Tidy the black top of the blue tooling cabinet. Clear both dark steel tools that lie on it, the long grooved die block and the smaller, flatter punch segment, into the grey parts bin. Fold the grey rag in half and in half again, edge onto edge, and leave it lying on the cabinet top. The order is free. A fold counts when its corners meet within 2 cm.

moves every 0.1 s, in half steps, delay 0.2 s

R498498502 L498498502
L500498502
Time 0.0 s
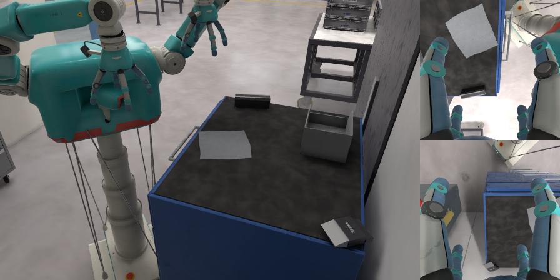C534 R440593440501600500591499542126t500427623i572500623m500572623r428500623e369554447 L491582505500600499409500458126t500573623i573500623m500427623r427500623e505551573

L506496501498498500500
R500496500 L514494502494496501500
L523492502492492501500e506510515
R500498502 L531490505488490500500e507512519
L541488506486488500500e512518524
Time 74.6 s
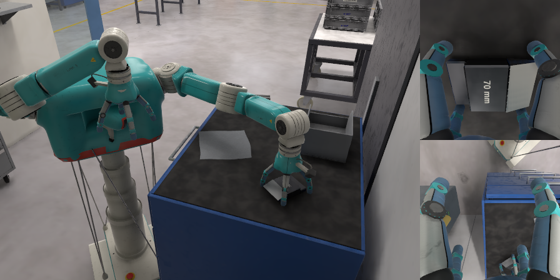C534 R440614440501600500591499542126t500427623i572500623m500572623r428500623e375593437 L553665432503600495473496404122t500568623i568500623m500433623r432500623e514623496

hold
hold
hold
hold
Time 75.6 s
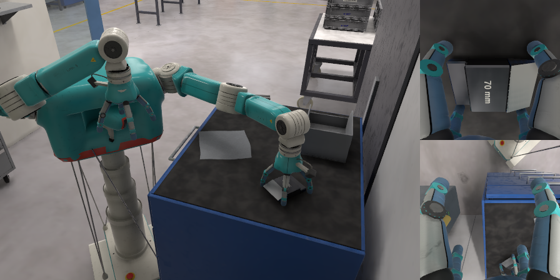C534 R440614440501600500591499542126t500427623i572500623m500572623r428500623e375593437 L553665432503600495474496404122t500568623i568500623m500433623r432500623e514623496

hold
Lt500494500i496500500m500504500r505500500
Lt500493500i495500500m500505500r506500500
L498496502i495500500
Li495500500m500504500r505500500
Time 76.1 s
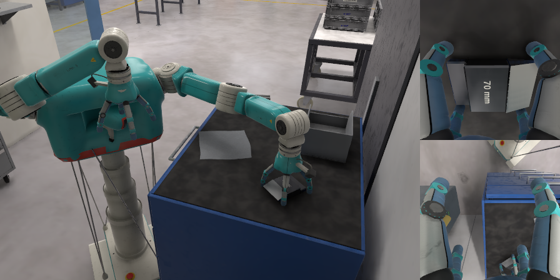C534 R440614440501600500591499542126t500427623i572500623m500572623r428500623e375593437 L553665432503600495473496404117t500565623i566500623m500435623r435500623e513623496

Li495500500m500504500r505500500
Lt500499500i495500500m500504500r506500500
Lt500498500i495500500m500499500r506500500
Lt500497500i495500500r500500501
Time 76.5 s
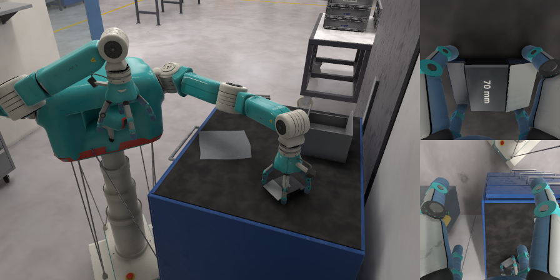C534 R440614440501600500591499542126t500427623i572500623m500572623r428500623e375593437 L553665432503600495473496404108t500560623i560500623m500439623r440500623e514623496

Lt500497500i495500500r499500500
Lt500497500i495500500
Lt500497500i499500500
Lt500497500
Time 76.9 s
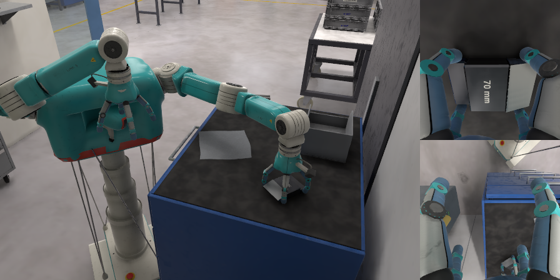C534 R440614440501600500591499542126t500427623i572500623m500572623r428500623e375593437 L553665432503600495473496404106t500557623i554500623m500438623r440500623e514623496

Lt500497500
Lt500496500i489500500m500510501r511500501
Lt500482500i470500497m500530500r531500499
Lt500470497i454500489m500547494r548500492
Lt500467494i451500485m500550491r551500488
Lt500468494r550500488
hold
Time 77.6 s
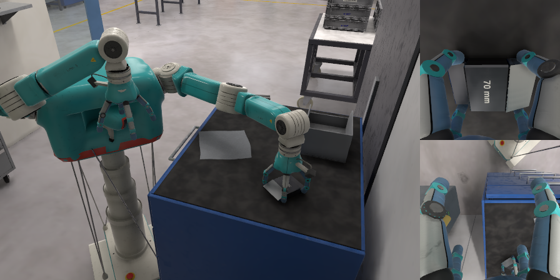C534 R440614440501600500591499542126t500427623i572500623m500572623r428500623e375593437 L553665432503600495473496404098t500553623i551500623m500442624r444500623e514623496

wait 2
L503468508497498496500
L509438517495496495500
L522412537495490495500
L530400558498486498500
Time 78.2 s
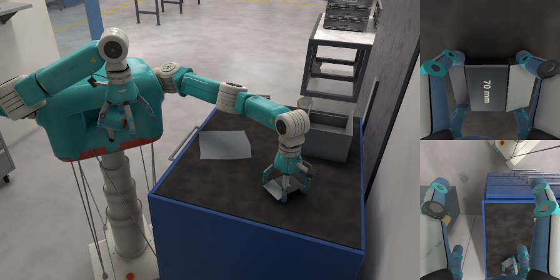C534 R440614440501600500591499542126t500427623i572500623m500572623r428500623e375593437 L553664433504600495474497404097t500552623i551500623m500442624r444500623e514622497

L537402569500484498500
L542412570502482498500
L542420572502482500500
L543426576502482500500
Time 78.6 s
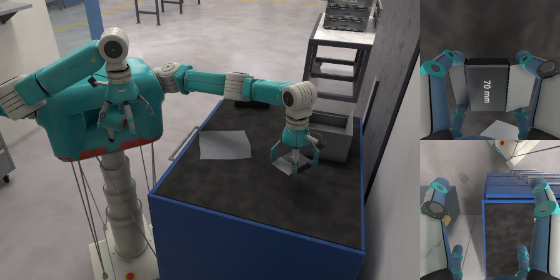C534 R440614440501600500591499542126t500427623i572500623m500572623r428500623e375593437 L560646443507600494483495402097t500552623i551500623m500442624r444500623e520615505

L546444586502480498500
L551466591499476496500
L555482592499476494500
L556488594499476494500
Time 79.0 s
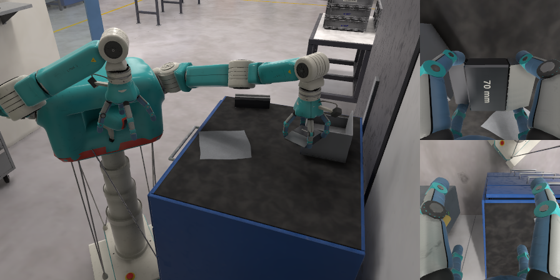C534 R440614440501600500591499542126t500427623i572500623m500572623r428500623e375593437 L570633459508600497497497400097t500552623i551500623m500442624r444500623e524608513

L554488595499476496500
L554488595497478496500
L553490593497478494500i453501485r549501488
L553490593497476494500i453501485m501548491r549501488
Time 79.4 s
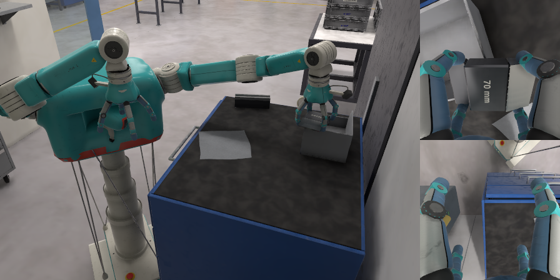C534 R440614440501600500591499542126t500427623i572500623m500572623r428500623e375593437 L583632479512599498515496401097t500552623i551500623m500442624r444500623e531609528

L551490593499476494500i453501485m501548491r549501488
L549488589499478494500i453501485m501548491r549501488
L543488578497482496500i453501485m501548491r549501488
L534488561497486496500i453501485m501548491r549501488
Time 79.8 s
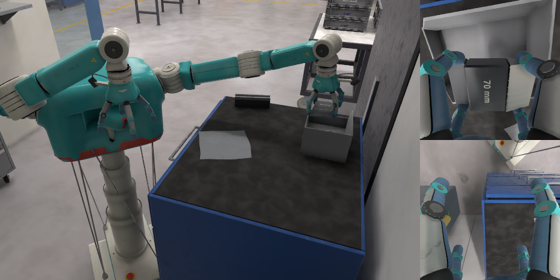C534 R440614440501600500591499542126t500427623i572500623m500572623r428500623e375593437 L596632498516599498532493405097t500552623i551500623m500442624r444500623e533608538

L518488536500492498500i453501485m501548491r549502488
Li453502485m501548491r549502488
Li453502485m501548491r549502488
Li453502485m501548491r549502488
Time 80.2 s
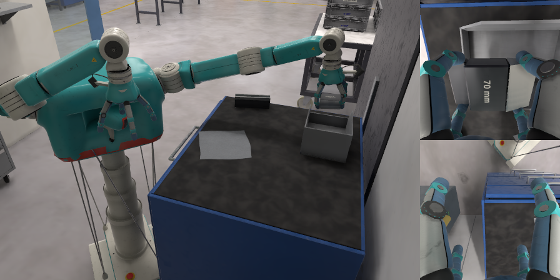C534 R440614440501600500591499542126t500427623i572500623m500572623r428500623e375593437 L604632512518598499542491409097t500552623i551500623m500442624r444500623e533607540

Li453502485m501548491r549502488
L494490503i453502485m501548491r549502488
L494506503i453502485m501548491r549502488
L494536503500500502500i453502485m501548491r549502488
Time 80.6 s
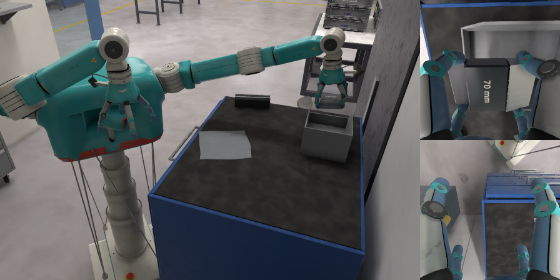C534 R440614440501600500591499542126t500427623i572500623m500572623r428500623e375593437 L604632511518598499541492409097t500552623i551500623m500442624r444500623e533606539

L497564505501500504500i453502485m501548491r549502488
L498578502501500506500i453502485m501548491r549502488
L496576503i453502485m501548491r549502488
L494566501500500502500i453502485m501548491r549502488
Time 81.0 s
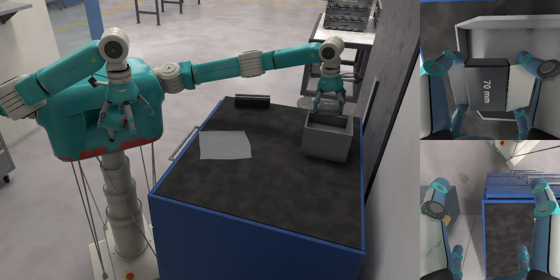C534 R440614440501600500591499542126t500427623i572500623m500572623r428500623e375593437 L604641511517599500541493409097t500552623i551500623m500442624r444500623e535612545

L495552505500500502500i453502485m501548491r549502488
L497538505i453502485m501548491r549502488
L496520503i453502485m501548491r549502488
Li453502485m501548491r549502488
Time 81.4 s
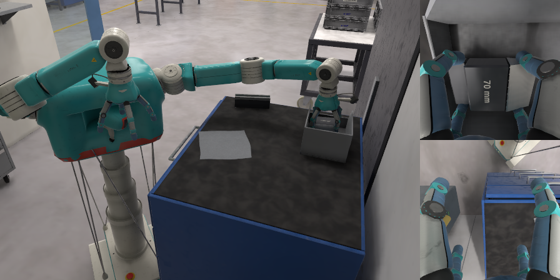C534 R440614440501600500591499542126t500427623i572500623m500572623r428500623e375593437 L604658511514599501542495409097t500552623i551500623m500442624r444500623e536620550

Li453502485m501548491r549503488
L496490501i453502485m501548491r549503488
Li453502485m501548491r549503488
L496492503i453503485m501548491r549503488
L496496503i453503485m501548491r549503488
L496500503i453503485m501548491r549503488
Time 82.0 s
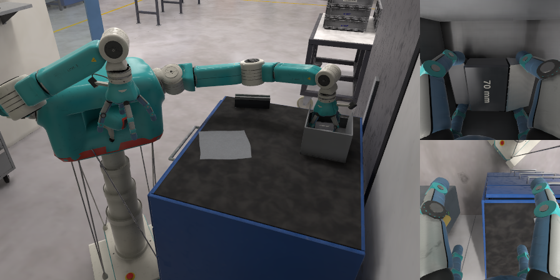C534 R440614440501600500591499542126t500427623i572500623m500572623r428500623e375593437 L604662511514599500542495409097t500552623i551500623m500442624r444500623e537622550

L498490502i453503485m501548491r549503488
Li453503485m501548490r549503488
Li453503485m501548491r549503488
L496488503i453503485m501548491r549503488
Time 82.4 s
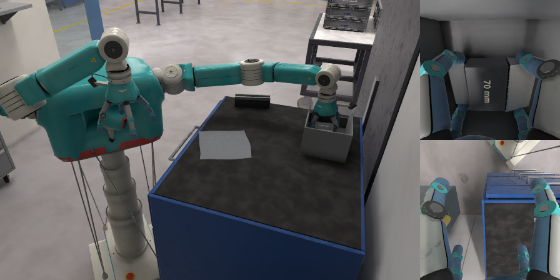C534 R440614440501600500591499542126t500427623i572500623m500572623r428500623e375593437 L604662511513599500542495409097t500552623i551500623m500442624r444500623e537622550

Li453503485m501548491r549503488
Li453503485m501548491r549503488
L496496503t500479498i467502494m501533497r534502496
L498496502500500500500t500495500i492501500m500508501r508501501
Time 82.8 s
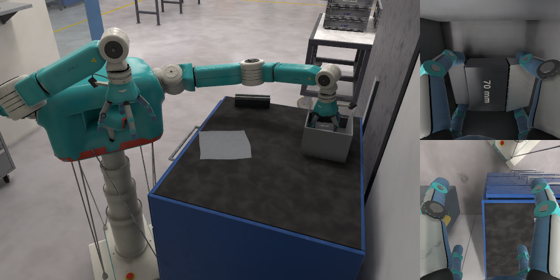C534 R440614440501600500591499542126t500427623i572500623m500572623r428500623e375593437 L604662511514599500542495409097t500552623i551500623m500442624r444500623e537622550

Lt500501500i501500500m500499500r499500500
Lt500502500i502500500m500498500r498500500
Lt500503500i503500500m500497500r497500500
Lt500505500i507500500m500495500r496500500
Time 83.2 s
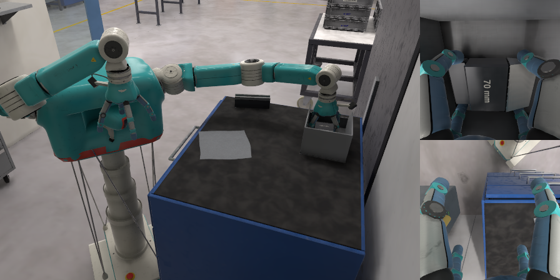C534 R440614440501600500591499542126t500427623i572500623m500572623r428500623e375593437 L604662512513599500542495409101t500555623i552500623m500441624r442500623e537622550

Lt500509500i509500500m500492500r493500500
Lm500495499
L498498502t500503499m500500499r499500500
Lt500499500m500504500r502500500
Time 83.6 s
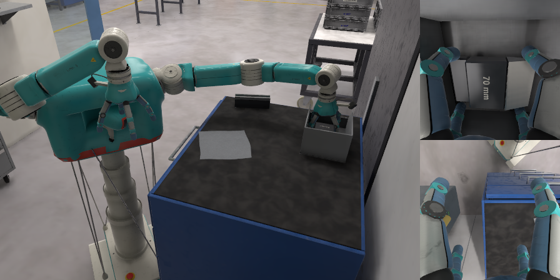C534 R440614440501600500591499542126t500427623i572500623m500572623r428500623e375593437 L604662511514599500542495409115t500562623i559500624m500434624r436500623e537622550

Li501500500r503500500
Lm500502500
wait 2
L498468502500500498500t500495500i495500500m500505500r506500500
L498436500499500496500t500489500i489500500m500511500r512500500
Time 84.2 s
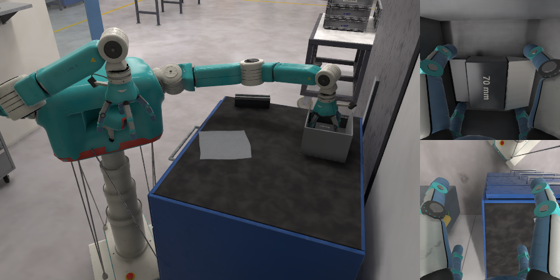C534 R440614440501600500591499542126t500427623i572500623m500572623r428500623e375593437 L604662511514599500542495409112t500563623i562500624m500437623r437500623e537622550

L498412500499500494500t500489500m500511500r512500500
L498402502497500494500t500492500i489500500m500511500r512500500
L495398505497500494500t500495500i491500500m500509500r505500500
L487402510499498496500t500496500i496500500m500504500r505500500
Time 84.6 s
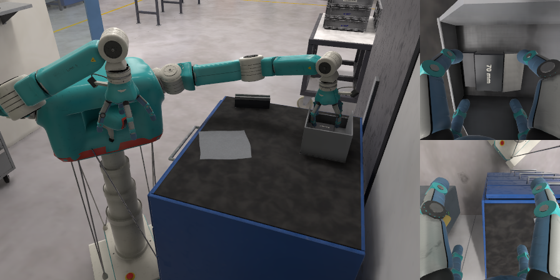C534 R440614440501600500591499542126t500427623i572500623m500572623r428500623e375593437 L604648511517599500542493409092t500553623i553500624m500447623r448500623e536617549

L467424532502496502500t500495500i496500500m500504500r503500500
L444454554504492510500t500501500i494500499m500507499r508500499
L432480568506490515500t500490499i477500496m500523496r523500496
L426492571507490517500t500497500i499500500m500501500r500500501
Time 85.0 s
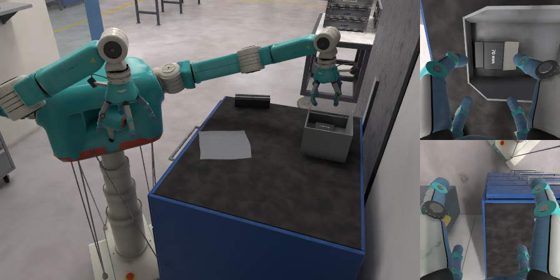C534 R440614440501600500591499542126t500427623i572500623m500572623r428500623e375593437 L598631516517599500543492410080t500547623i546500624m500454623r454500623e534609549

L424496571505492515500m500495501r494500501
L424498571505492515500t500502500i511500501
L422498571504490514500r495500500
L422500571504490512500
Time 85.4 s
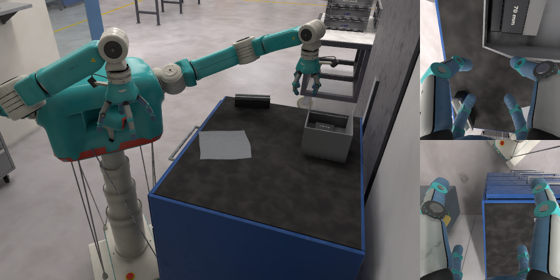C534 R440614440501600500591499542126t500427623i572500623m500572623r428500623e375593437 L583629531507600505549501413072t500544623i541500623m500459623r458500623e531607570

L422500571504490512500
L424502569504490512500e436460571
L426514569504490510500e435468565
L430528566506492509500
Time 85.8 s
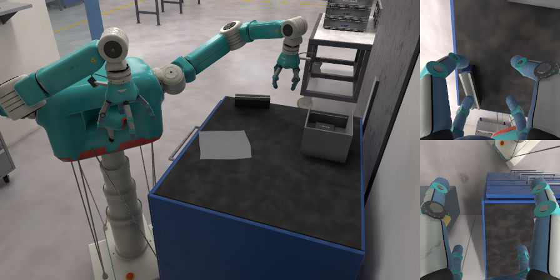C534 R440614440501600500591499542126t500427623i572500623m500572623r428500623e375593437 L566630546498600509555508417075t500544623i545500623m500456624r456500623e520597588

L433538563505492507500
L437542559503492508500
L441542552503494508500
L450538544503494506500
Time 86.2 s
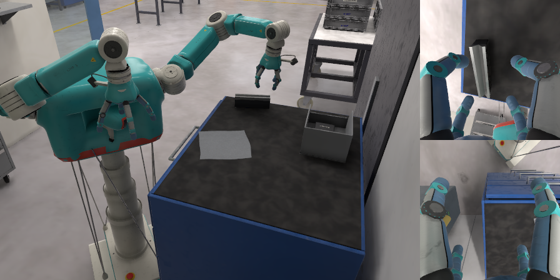C534 R440614440501600500591499542126t500427623i572500623m500572623r428500623e375593437 L551637559492599512560515421075t500544623i545500623m500456623r456500623e506591602

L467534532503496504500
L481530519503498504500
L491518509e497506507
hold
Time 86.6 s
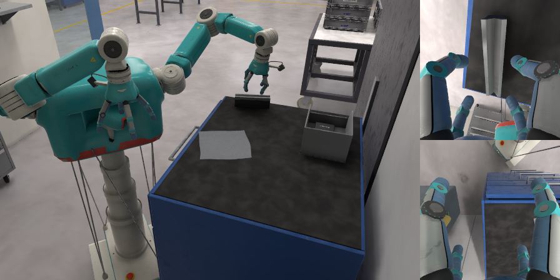C534 R440614440501600500591499542126t500427623i572500623m500572623r428500623e375593437 L542645568488598514562518424075t500544623i545500623m500456623r456500623e495589608

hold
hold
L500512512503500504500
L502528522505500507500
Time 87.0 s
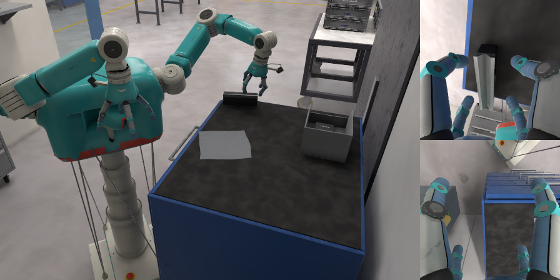C534 R440614440501600500591499542126t500427623i572500623m500572623r428500623e375593437 L541647568487598514562519424075t500544623i545500623m500456623r456500623e495590609

L501542518
L499548508
L498544502
L500534500
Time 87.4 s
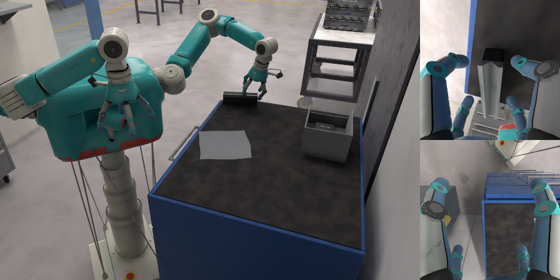C534 R440614440501600500591499542126t500427623i572500623m500572623r428500623e375593437 L541654571484597517561523424075t500544623i545500623m500456623r456500623e496590608

L500520500
hold
hold
hold
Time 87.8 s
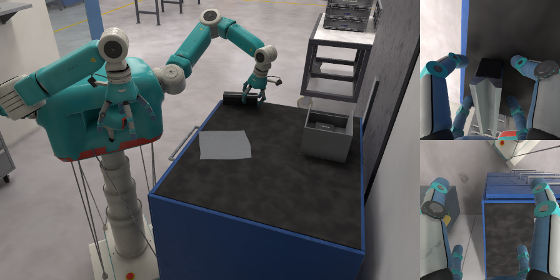C534 R440614440501600500591499542126t500427623i572500623m500572623r428500623e375593437 L541661571484597517561523425075t500544623i545500623m500456623r456500623e497590608

Lt500495500i495500500m500505500r505500500
hold
Lt500495500i495500500r505500500
Lt500495500i495500500m500505500r505500500
Lt500495500i495500500m500505500r505500500
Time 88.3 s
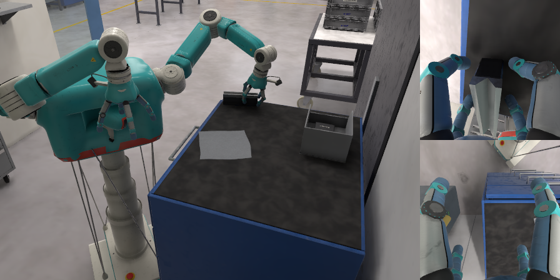C534 R440614440501600500591499542126t500427623i572500623m500572623r428500623e375593437 L541661571484597517561523425068t500540623i541500623m500459624r459500623e497590608

Lt500495500i495500500m500506500r505500500
Lt500495500i495500500m500506500r505500500
Lt500495500i495500500m500506500r505500500
Lt500495500i495500500m500506500r505500500
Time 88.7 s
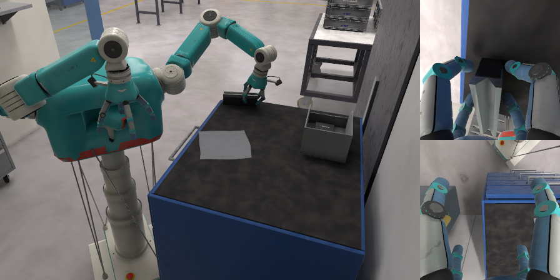C534 R440614440501600500591499542126t500427623i572500623m500572623r428500623e375593437 L541661571484597517561523425057t500535623i536500623m500465624r464500623e497590608

Lt500495500i495500500m500503500r505500500
Lt500500499i495500500m500501499r505500500
Lt500501500i495500500r506500500
Lt500493498i492500498m500511497r508500498
Lt500480493i476500490m500527489r524500489
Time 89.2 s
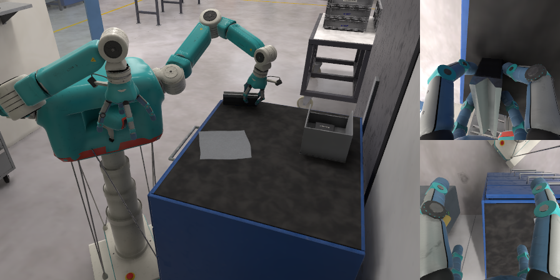C534 R440614440501600500591499542126t500427623i572500623m500572623r428500623e375593437 L541661571484597517561523424050t500531623i531500623m500468624r470500624e497590608

Lt500471486i463500479m500540478r537500478
Lt500470484i461500475m500542474r539500474
Lm500541474r539500474
hold
hold
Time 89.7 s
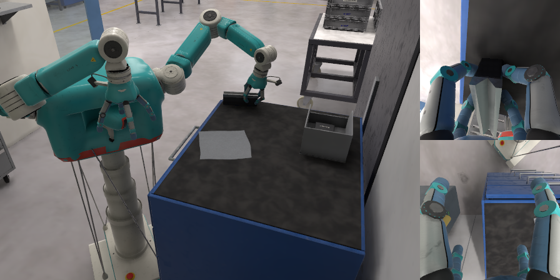C534 R440614440501600500591499542126t500427623i572500623m500572623r428500623e375593437 L541661571484597516561523424043t500528622i528500623m500471623r472500623e497590608

L502468498t500472485
L507440491e500500500
L520418474501502494500e513502492
L531410456501506492500
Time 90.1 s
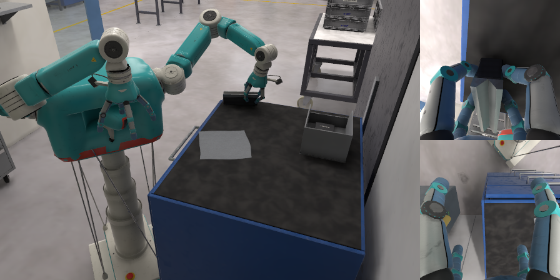C534 R440614440501600500591499542126t500427623i572500623m500572623r428500623e375593437 L542658571484597516561523424043t500527622i527500622m500472623r473500623e497590608

L540406447501506492500
L540408445499504494500
L540396445499504494500
L538396445499506494500e549498450
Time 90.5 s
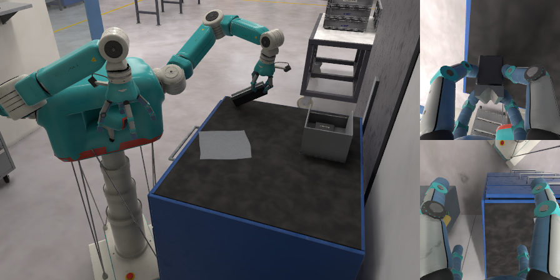C534 R440614440501600500591499542126t500427623i572500623m500572623r428500623e375593437 L549642562491598516560519422042t500527622i527500622m500473623r473500623e501590605

L543414440501506492500m500534478r534500477e545492440
L547436438500506490500t500479488i457500473m500513492r520500487e546498436
L538484449501506492500t500487494i481500489m500504504r519500489e539510453
L530502463499506494500i485500492m500500508e529514469
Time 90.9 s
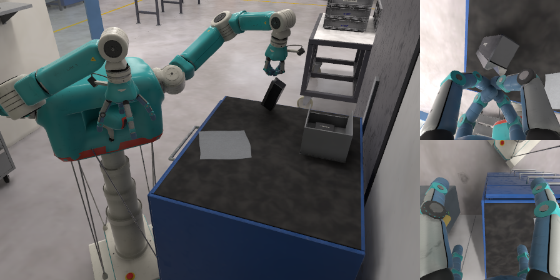C534 R440613441501600500591499542126t500427623i572500623m500572623r428500623e375593437 L558623550498599516558514420000t500509614i505500612m500505602r495500612e511590594

L519500479t500509508i511500510m500479520r489500510e519510479
L507498491t500506506i509500509m500480519r491500509
Lt500504505i507500507m500482517r493500507
Lt500498502i500500503m500493508r501500502
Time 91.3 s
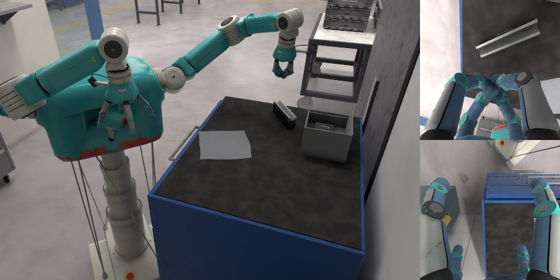C534 R440614440501600500591499542126t500427623i572500623m500572623r428500623e375593437 L564622542501599515556512418000t500513620i509500619m500503610r492500619e518592586

Lt500495500i496500500m500502501r505500500
Lt500494500i494500500m500505500r506500500
Lt500494500i494500500m500506500r506500500
Lt500495500i495500500m500505500r506500500
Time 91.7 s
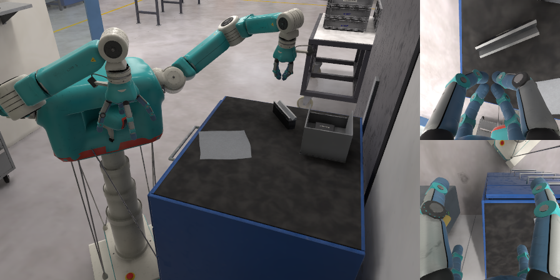C534 R440614440501600500591499542126t500427623i572500623m500572623r428500623e375593437 L564622542502599516556512418009t500512623i511500623m500490623r490500623e518592586

Lt500497499i498500499m500502499r502500499
L502510500498492500500t500509499i510500499m500490499r490500499
L508530499494484499500t500515499i518500499m500481499r481500498e488486504
L512542496492478499500t500523499i526500499m500474499r474500499e486484504
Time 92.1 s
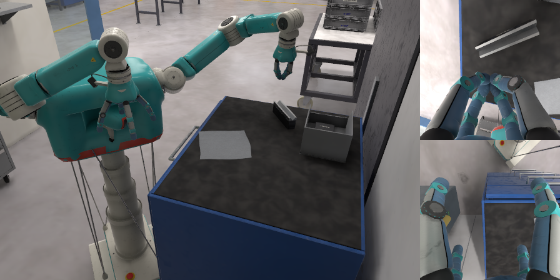C534 R440614440501600500591499542126t500427623i572500623m500572623r428500623e375593437 L564622542502599515556512418003t500509624i508500624m500492624r492500624e518592586

L510544496492476499500t500528500i529500500m500471500r471500500
L510544496489476498500t500522500i523500500m500477500r477500500
L512544496489476498500i514500500
L512542496491476497500
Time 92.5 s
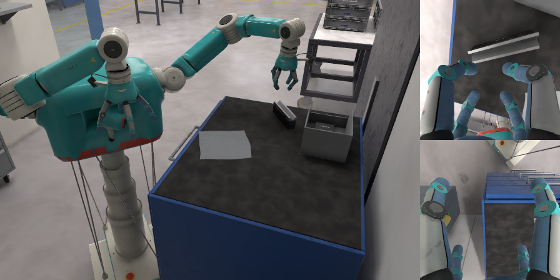C534 R440614440501600500591499542126t500427623i572500623m500572623r428500623e375593437 L566632541500599510569508428057t500536623i535500623m500465624r466500623e516590586

L510544496492478499500
L510542496492478499500
L510538496492478499500
L508526499494486499500
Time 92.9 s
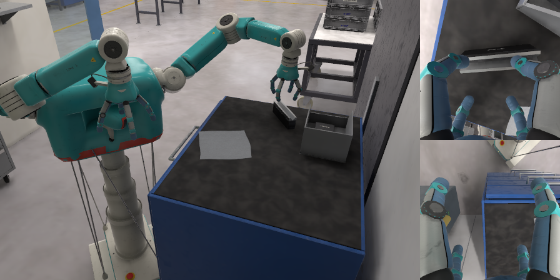C534 R440614440501600500591499542126t500427623i572500623m500572623r428500623e375593437 L569642540499600503580502441076t500544623i544500623m500456623r456500623e516590587

L502510500498494498500
hold
hold
L498518498
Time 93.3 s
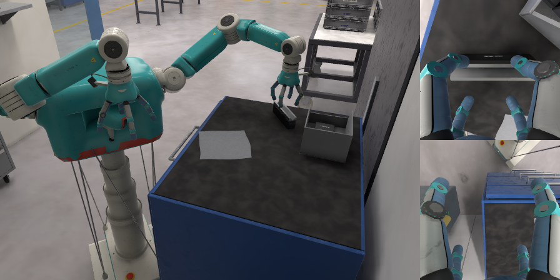C534 R440614440501600500591499542126t500427623i572500623m500572623r428500623e375593437 L570646539500600500586500448076t500544623i544500623m500455623r456500623e516590587

L497540496500502500500
L498550498
L498548500
L500540502
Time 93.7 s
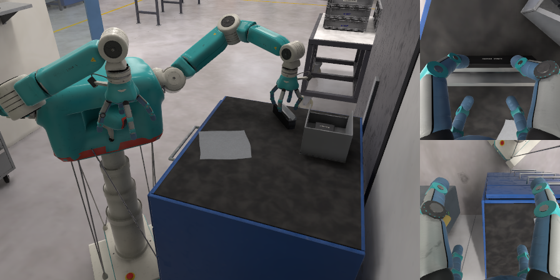C534 R440614440501600500591499542126t500427623i572500623m500572623r428500623e375593437 L570652538500600500585500448076t500544623i544500623m500455623r456500623e517591587

L500532502
L498516502
L498504502
hold
